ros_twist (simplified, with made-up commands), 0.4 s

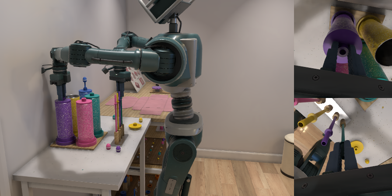R 299 -75 235, -1 0 -100, 86 -51 -1, 7. L 555 59 242, -1 1 -100, -8 -100 0, 20. Base. Camera -74 1303 587, 16 -95 -25, -99 -17 0

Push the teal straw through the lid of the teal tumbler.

right_twist: {linear: {x: 0.000, y: 0.000, z: 0.000}, angular: {x: 0.00, y: 0.00, z: 0.00}}
right_gripper: {position: 0.000}
left_twist: {linear: {x: 0.001, y: 0.000, z: 0.000}, angular: {x: 0.00, y: 0.00, z: 0.00}}
left_gripper: {position: 0.034}
cmd_vel: {linear: {x: 0.000, y: 0.000}, angular: {z: 0.000}}
